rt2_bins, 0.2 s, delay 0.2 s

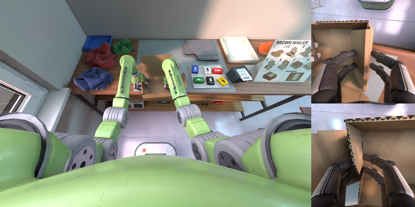R 585 -115 16, 8 -13 -99, -10 99 -14, 0, tips 18 -9 144, 18 6 142, -18 7 143, -18 -8 143. L 563 91 48, 2 -26 -97, -9 96 -26, 33, tips 18 25 146, 18 -24 145, -18 -24 145, -18 25 146. Base. Head 0 64. Camera 94 1 725, 44 0 -90, 0 -100 0

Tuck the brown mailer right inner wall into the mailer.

0 128 128 128 128 128 128 254 128 128 128 128 128 128 128 128 128 128 128 128 128 129 127 137 129 128 202 128 125 128 128 131 128 128 131 128 128 125 127 128 128 128 128 128
